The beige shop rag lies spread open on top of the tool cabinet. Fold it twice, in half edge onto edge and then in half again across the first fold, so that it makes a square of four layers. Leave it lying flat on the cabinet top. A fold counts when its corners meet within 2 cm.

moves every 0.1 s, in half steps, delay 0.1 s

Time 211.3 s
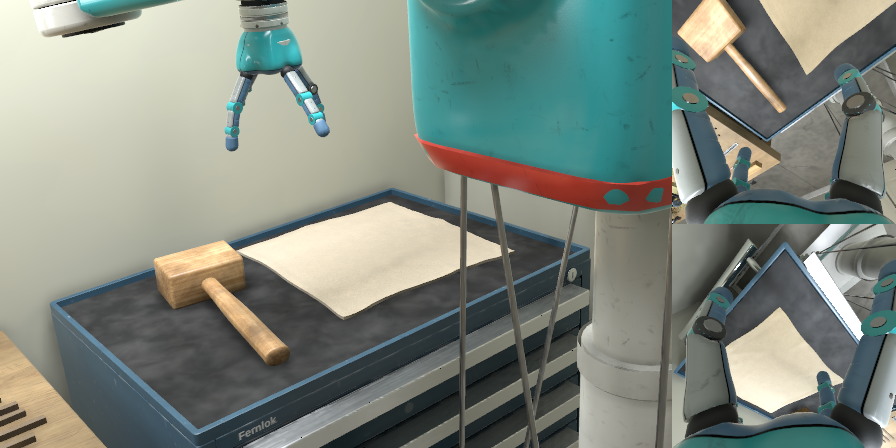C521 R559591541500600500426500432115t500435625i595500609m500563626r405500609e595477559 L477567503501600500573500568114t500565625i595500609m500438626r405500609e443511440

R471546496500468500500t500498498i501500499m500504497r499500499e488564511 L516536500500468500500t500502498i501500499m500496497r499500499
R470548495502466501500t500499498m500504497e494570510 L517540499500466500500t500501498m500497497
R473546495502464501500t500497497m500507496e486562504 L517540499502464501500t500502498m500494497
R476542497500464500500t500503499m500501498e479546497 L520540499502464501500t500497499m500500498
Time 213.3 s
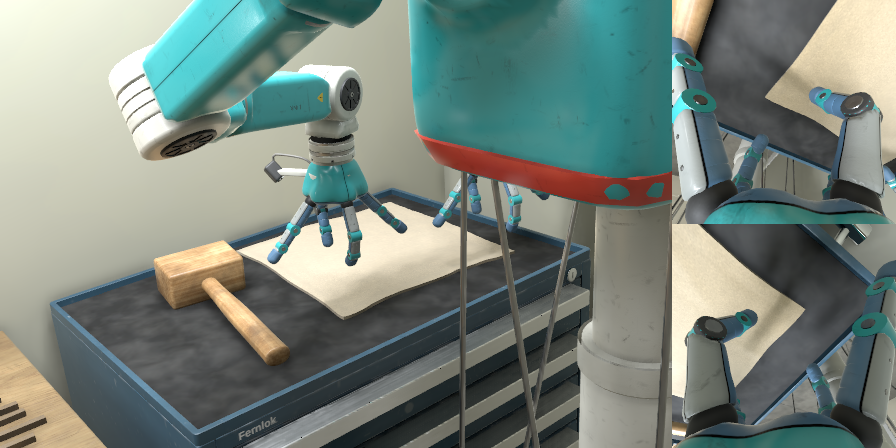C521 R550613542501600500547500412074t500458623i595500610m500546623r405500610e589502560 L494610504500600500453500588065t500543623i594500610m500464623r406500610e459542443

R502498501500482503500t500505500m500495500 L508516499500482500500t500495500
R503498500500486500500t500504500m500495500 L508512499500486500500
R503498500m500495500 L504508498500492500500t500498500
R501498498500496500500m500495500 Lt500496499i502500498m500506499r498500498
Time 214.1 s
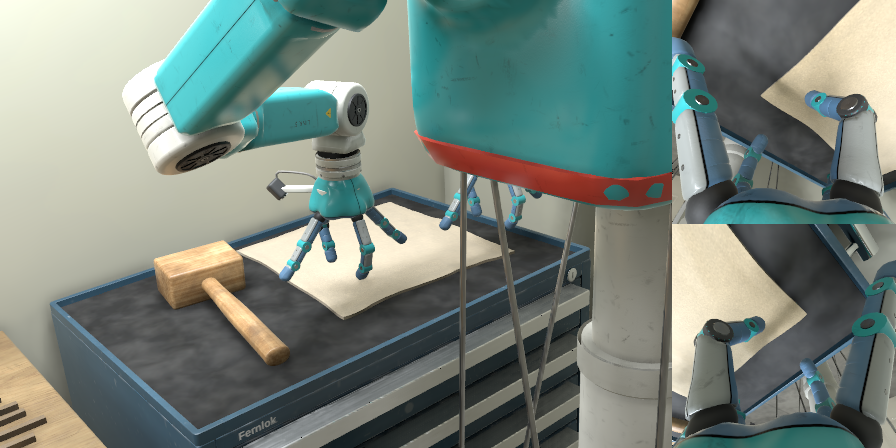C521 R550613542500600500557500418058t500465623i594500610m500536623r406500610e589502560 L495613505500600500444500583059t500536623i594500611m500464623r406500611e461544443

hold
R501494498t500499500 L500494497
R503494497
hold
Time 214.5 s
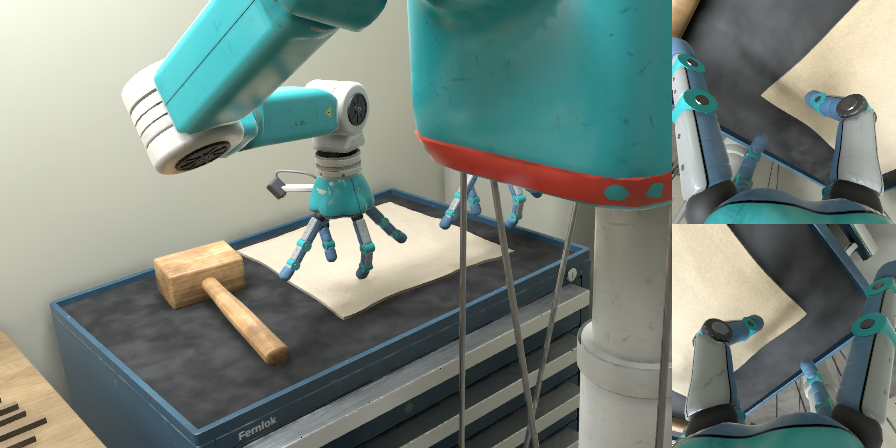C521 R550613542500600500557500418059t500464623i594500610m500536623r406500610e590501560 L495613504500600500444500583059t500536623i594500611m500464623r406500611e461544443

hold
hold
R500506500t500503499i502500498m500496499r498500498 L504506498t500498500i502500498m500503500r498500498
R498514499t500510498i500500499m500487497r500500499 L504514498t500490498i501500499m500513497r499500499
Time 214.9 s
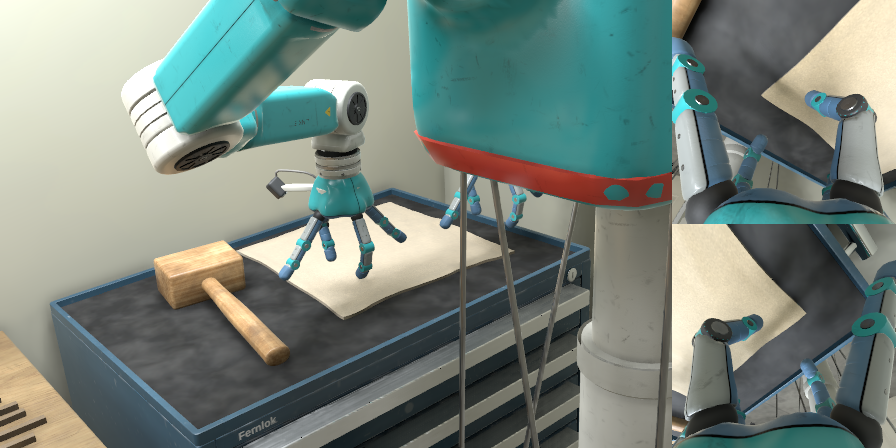C521 R550614542500600500557500418056t500465623i594500610m500534623r406500610e590502560 L496614504500600500444500583056t500535623i594500611m500466623r406500611e461544443

R498520499t500505500i502500498m500496500r498500498 L503518497500498500500t500495500i503500498m500505500r497500498
R497520500t500507498i501500499m500491498r499500499 L501520496t500491498i502500498m500513497r498500498
R498520499501500498500t500516494i500500499m500478491r500500499 L504522495t500499501i503500497m500500502r497500497
R498520499t500503501i503500497m500498501r497500497 L504520498t500494498i500500499m500509498r500500499
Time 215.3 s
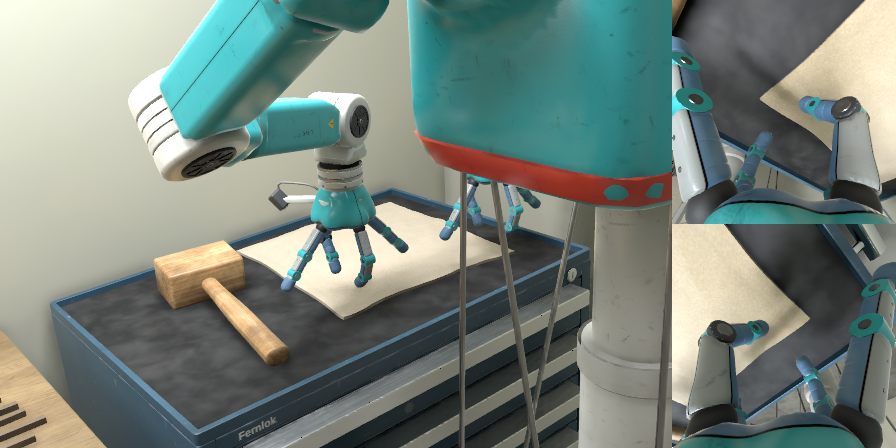C521 R549618542500600500557500418034t500475621i592500612m500523620r408500612e588506559 L496618504500600500443500582038t500527622i595500610m500475621r405500610e463546443

R500522500t500498502m500502502 L503520497503500500500t500485494i496500503m500520491r504500503
R499522502t500503500i503500498m500496500r497500498 L503520497t500499500i501500499m500502500r499500499
R498522499t500498501i506500495m500505502r494500495 L501522498t500493498i499500501m500510496r501500501
R500524497i503500497r497500497 L501524498t500507504i503500498m500488505r497500498
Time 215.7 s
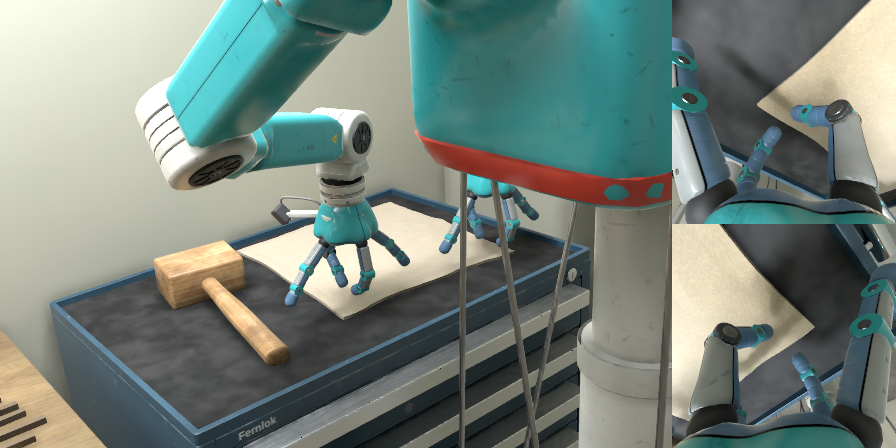C521 R549624543501600500557500418027t500479621i594500611m500519620r406500611e587511558 L496623504500600501443500582023t500521620i594500610m500484619r406500610e464548442

R501522498i502500498m500507503r498500498 L501522498t500505503m500490504
R503516500i501500499r499500499 L501516498
R501508498 L501508498
hold
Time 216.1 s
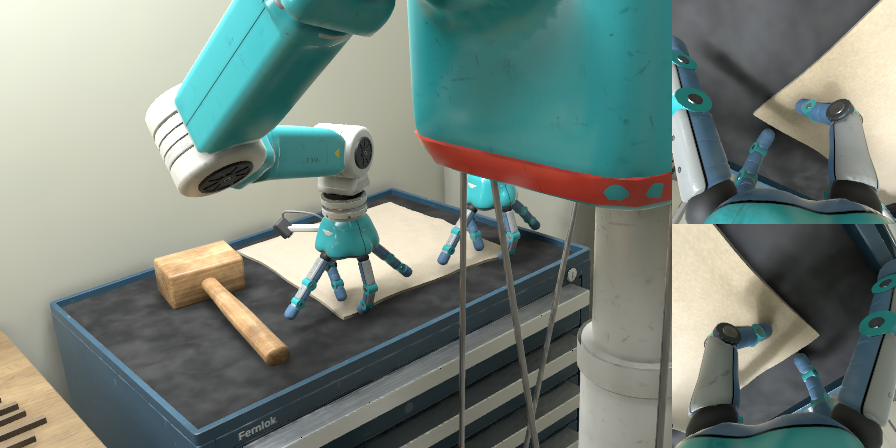C521 R549627543500600500556500417037t500475622i596500609m500526623r404500609e587514557 L496628504500600501443500582037t500525623i596500608m500475623r404500608e466550442

hold
Rt500498501
L500498500
L500502500
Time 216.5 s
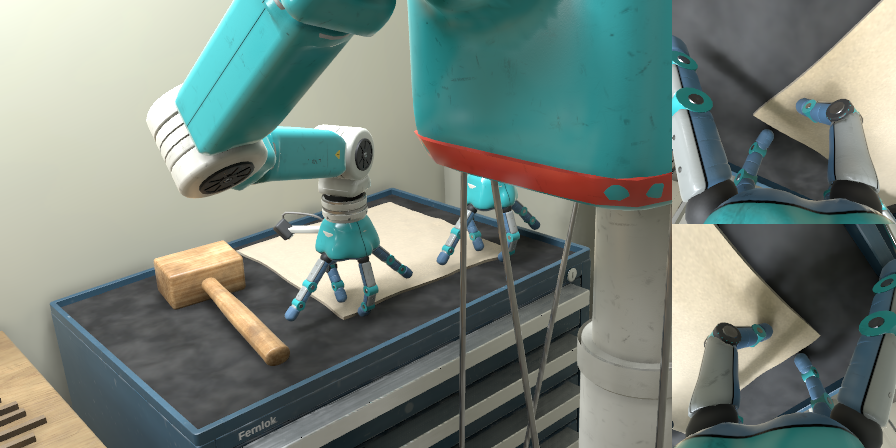C521 R549627543500600501556500417037t500475622i596500608m500526623r404500608e587514557 L496628504500600501443500582037t500525623i596500609m500475623r404500609e466550442

L500504500
Rt500497502 L501504498t500501500
hold
hold
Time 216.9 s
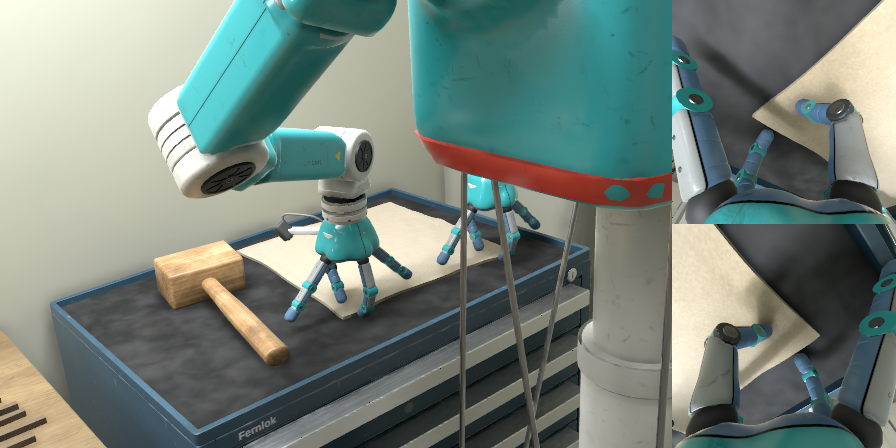C521 R549627543500600501556501417037t500475623i596500608m500526623r404500608e587514557 L496628504500600501443499582037t500525623i596500609m500475623r404500609e466550442

Lt500502501
Rt500499501m500499500 Lt500498501m500503500
R501502498t500505498i499500501m500492497r501500501 Lt500495499i499500501m500509497r501500501
Rt500502500i499500500m500497500r501500500 Lt500498500i500500499m500503500r500500499
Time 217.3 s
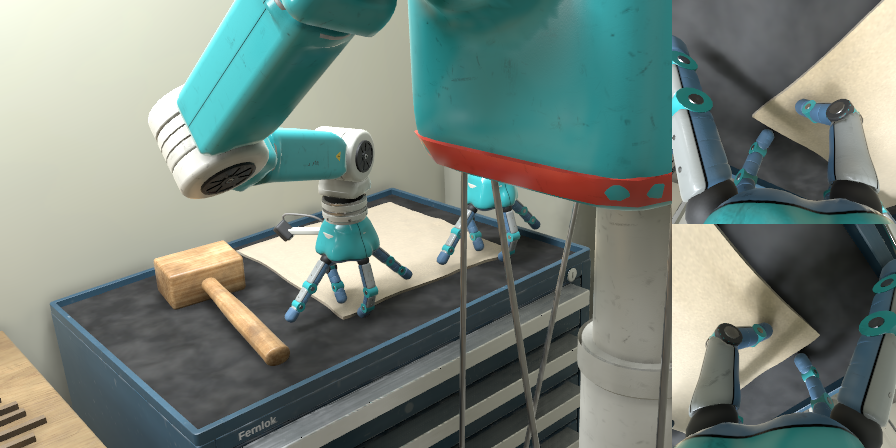C521 R549627543500600501556501417034t500476623i596500608m500524623r404500608e587514557 L496628504500600501443499582033t500523623i596500609m500477623r404500609e466550442

R501502498t500506498i498500501m500492497r502500501 Lt500495498i499500501m500508497r501500501
Rt500510496i495500504m500486494r505500504 Lt500492497i497500503m500511495r503500503
Rt500512495m500483492 Li495500504m500511495r505500504
Rt500507498i495500504m500490496r505500504 Lt500496499i493500505m500505498r507500505
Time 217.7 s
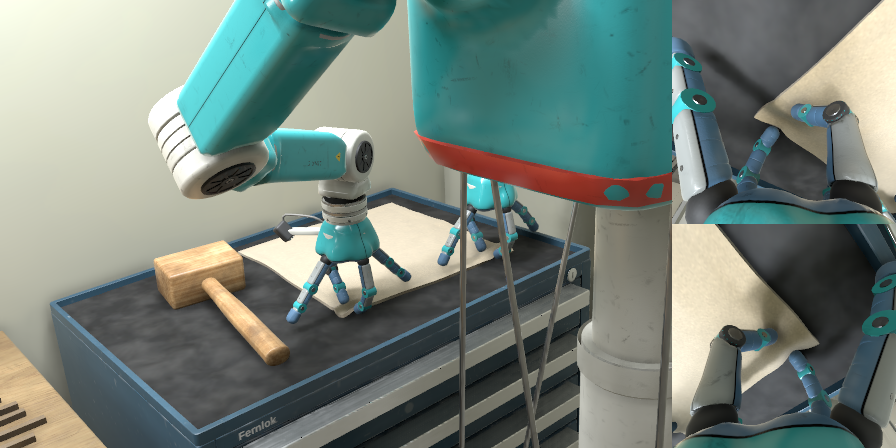C521 R549628543500600500557500418011t500486619i592500611m500511618r408500611e587514557 L496628504500600501443499582015t500516620i593500612m500488619r407500612e466550442

Rt500501501i495500504m500500501r505500504 L501500498t500501501m500499502
Rt500497503i495500504m500504504r505500504 Li495500504m500496503r505500504
Rt500498502i494500504r506500504 Lt500499500i495500503m500502500r505500503
Ri494500504m500503503r506500504 Lt500495499m500508497
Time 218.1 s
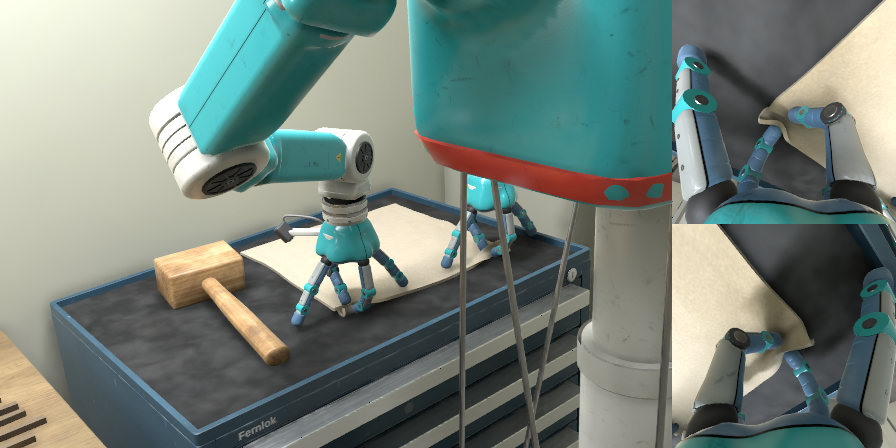C521 R549628543500600500557500418011t500487620i587500616m500511620r413500616e587514557 L496629504500600501443499582015t500515620i586500617m500487620r414500617e467550442

Rt500503500m500496499 Lt500488495i499500501m500517490r501500501
Rt500504499i495500503m500493497r505500503 Lt500482489i497500501m500525481r503500501
Rt500510495i497500501m500484491r503500501 L498498499t500479485i497500502m500528475r503500502
Rt500517489i498500501m500476482r502500501 L498498499t500479485i498500501m500526477r502500501
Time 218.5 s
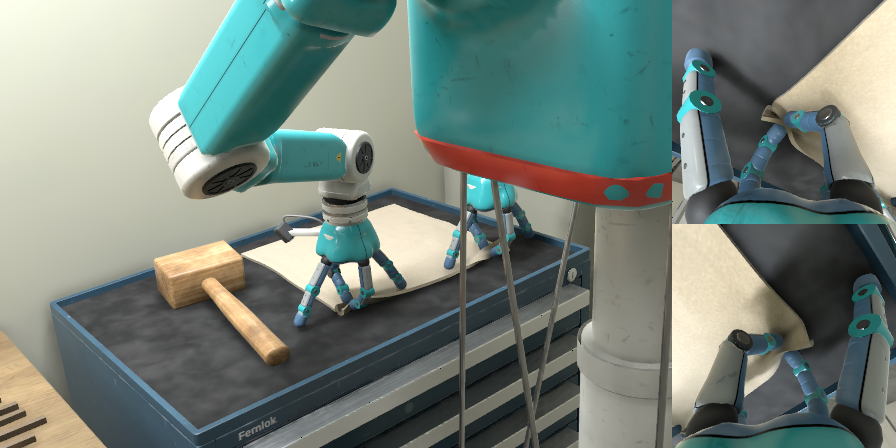C521 R549628543500600500557500418003t500491619i580500619m500508619r419500619e587514557 L496629504500600501443500582000t500509618i582500619m500495616r418500619e467550442

Rt500523483i497500501m500470472r503500501 Lt500479484i496500502m500527475r504500502
Rt500524481i497500502m500469469r504500502 Lt500478483i497500501m500528474r503500502
R500498500i496500502m500468469 Lt500477482i497500501m500529473r503500502
Rr504500502 Li497500501m500530472r503500501
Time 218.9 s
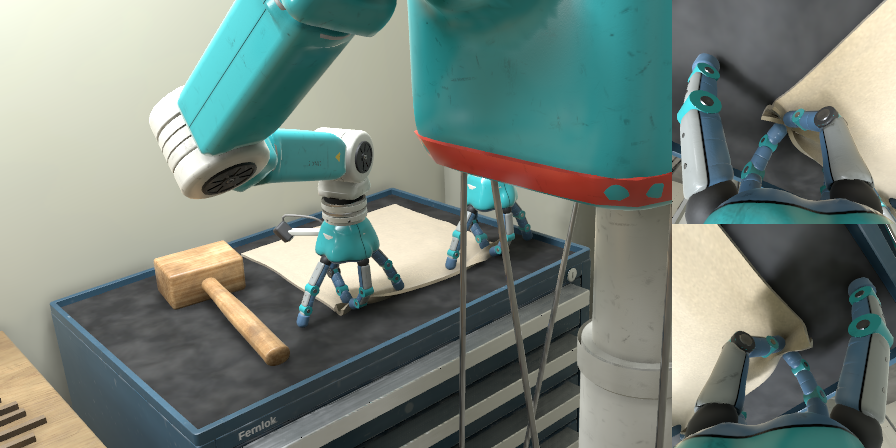C521 R549628543500600500557500418001t500492619i577500621m500507619r421500620e587514557 L496628504500600501443499582000t500508619i578500621m500495617r420500620e467550442

Lt500476481i497500501r501500500
Rt500523480i498500501 L498500499t500476480
Lt500475480m500531470r503500501
hold
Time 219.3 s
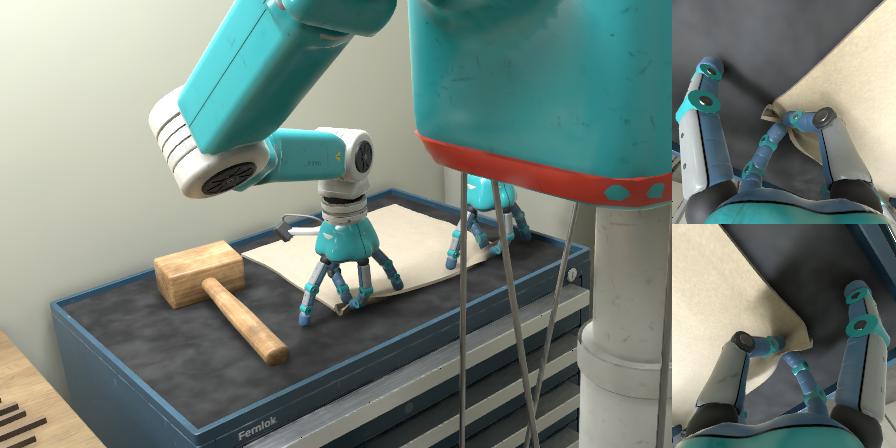C521 R549628543500600500557500418001t500492619i575500622m500507619r421500620e587514557 L496628504500600501443500582000t500508620i576500621m500495618r422500621e466550442

R501486498 L501490498t500476479m500531469r504500502
R503466497 L503470497t500476479m500532468
R502452494 L504454495
R502450491 L507448495t500475479
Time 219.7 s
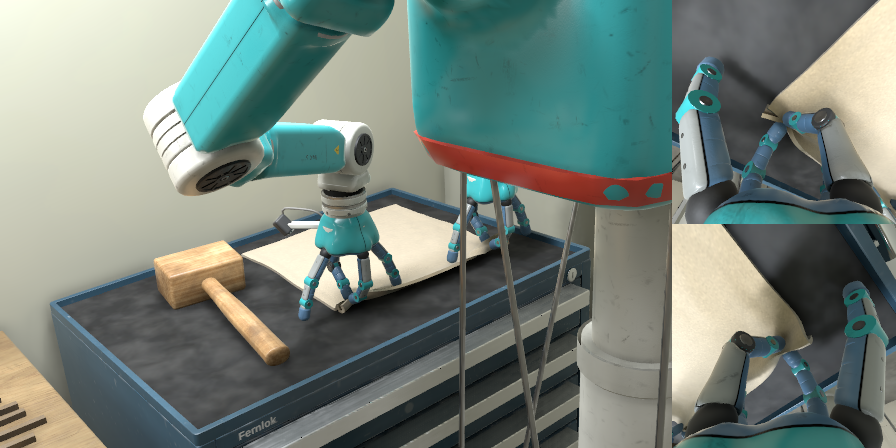C521 R549622542500600500556500417001t500492619i575500622m500507619r424500621e588510558 L497623504500600501443499582000t500508620i576500621m500495618r425500622e464548442

R501462493 L505460494
hold
R501494498
hold
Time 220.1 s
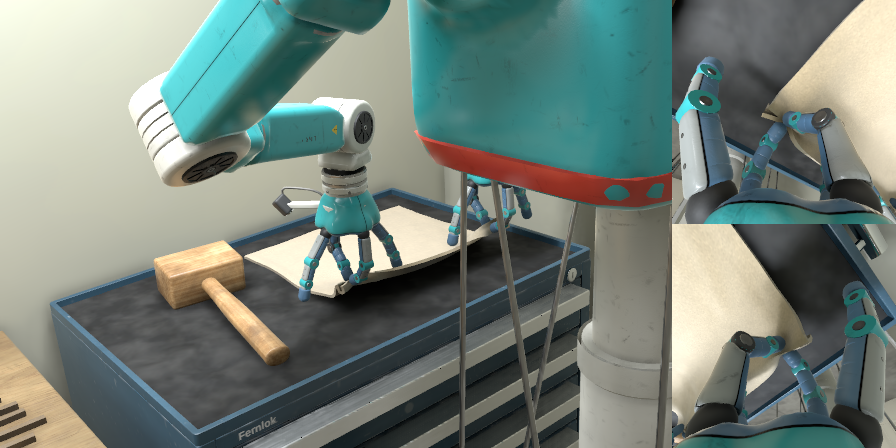C521 R549618542500600500557500418001t500492619i575500622m500507619r424500621e588506559 L497619503500600501443499582000t500508620i576500621m500495618r425500622e462547442

hold
hold
hold
R507470492500498494500e493474499 L508470494496498499500
R515442486498496487500 L518442486491496495500
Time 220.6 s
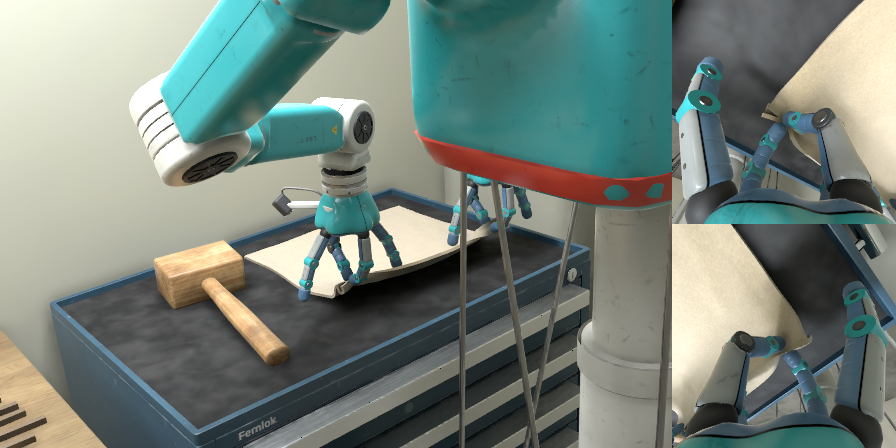C521 R549615541502600500557499418001t500492619i575500622m500507619r424500621e588504559 L498616503500600499443501582000t500508620i576500621m500495618r425500622e462546442

R520422480497496482500 L521422479488494492500
R525416474496496480500m500468468 L527416473487496491500
R528412471494498479500 L531412471485498490500
R531416471493500481500e508442497 L532416470485498490500
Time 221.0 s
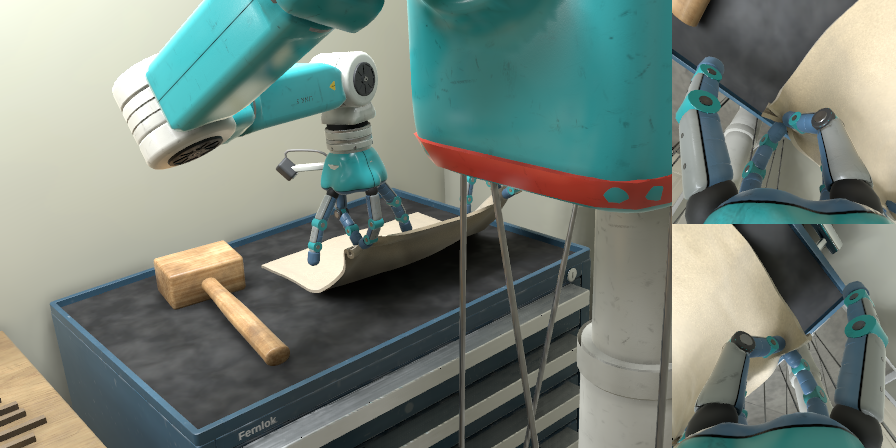C521 R555598536516599497558489419001t500493619i575500622m500507619r424500621e589491559 L503599498507599490441512580000t500508620i576500621m500495619r425500622e458541443

R527432473493502483500e508454497 L528430474487500491500
R520452480494502489500e511470499 L521452482490500494500
R504492498503500503500t500523481 L506494500503500503500
R490532518514496515500 L488532516516500512500
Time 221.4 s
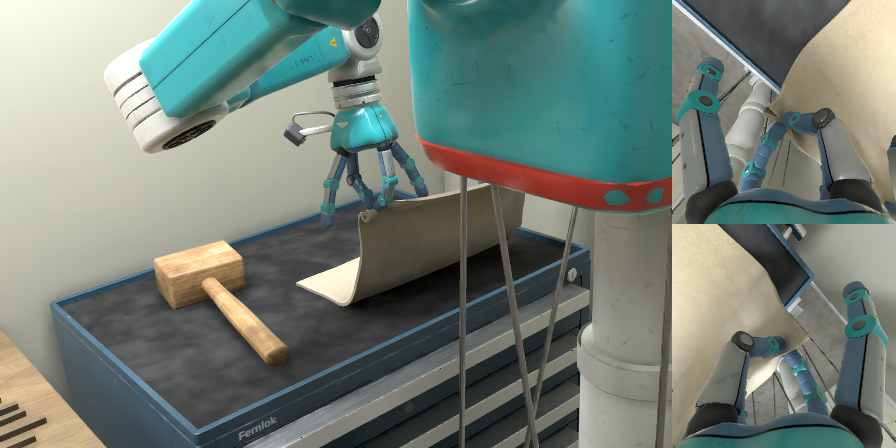C521 R558590534520598497557486419001t500493619i575500622m500507619r424500621e590484559 L506591495509599488441515579000t500507620i576500621m500495619r425500622e458539445

R478556531520496523500 L475554531525500520500
R466562542523496531500 L466562542528500522500
R460562555523496534500 L459562552530500524500
R457558561521498534500 L454558561531500522500
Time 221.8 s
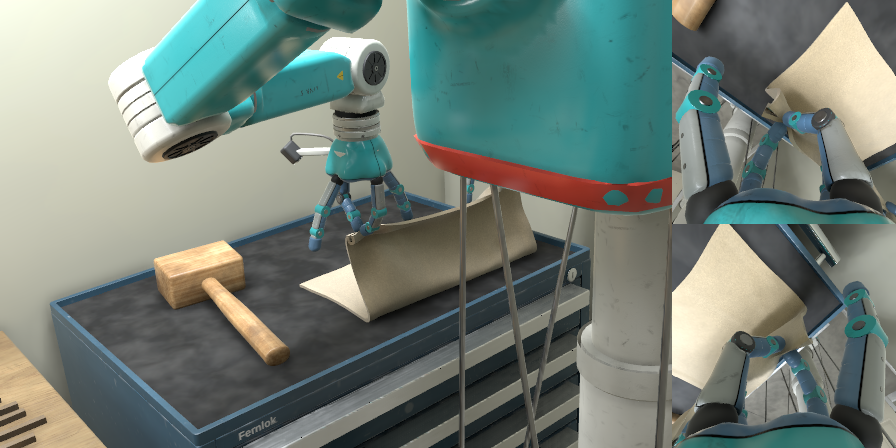C521 R551602542501599511560508421001t500492619i575500622m500507619r424500621e588492559 L499603504495600505440492580000t500508620i576500621m500495618r425500622e459542444

R457548558516498530500 L457546558527500518500
R463534548511498523500t500524480 L463534548519500514500t500475478
R479516527507500514500 L478516528511500509500
R494504510
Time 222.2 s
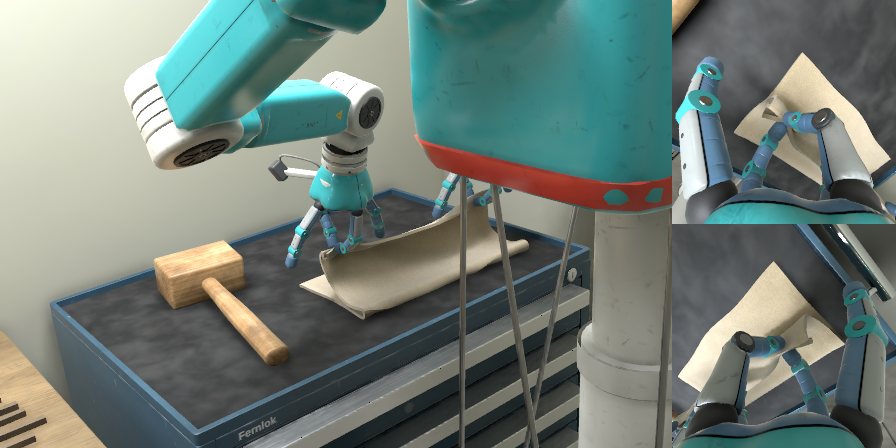C521 R543611553485597520558525422001t500492619i575500622m500507619r424500621e591500560 L492612514485597519442475577000t500508620i576500621m500496618r425500622e461544445

R500498500502500501500
hold
L500498497
hold
R502500501 L500500500
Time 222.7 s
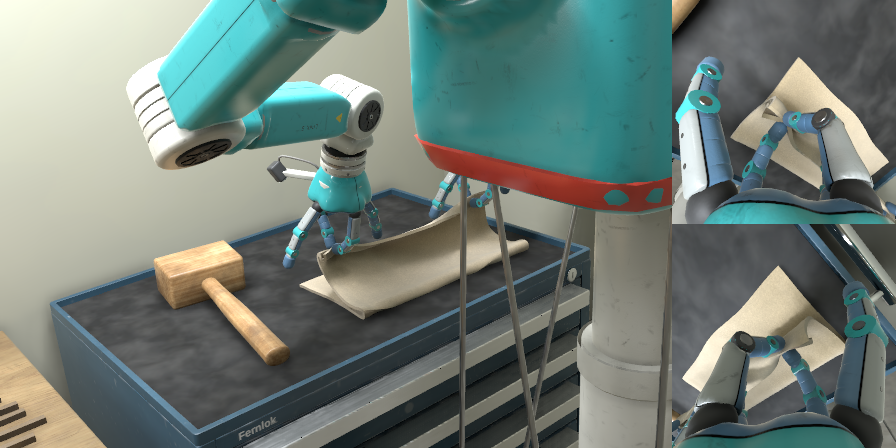C521 R543611553485597520558526422001t500492619i575500622m500507619r424500621e591501560 L491611515484597520442475577000t500508620i576500621m500496618r425500622e461544445

R496516510 L498516506503502500500
R490534518 L492534512
R487546524502500501500 L488546516
R485546527e500550494 L487548518
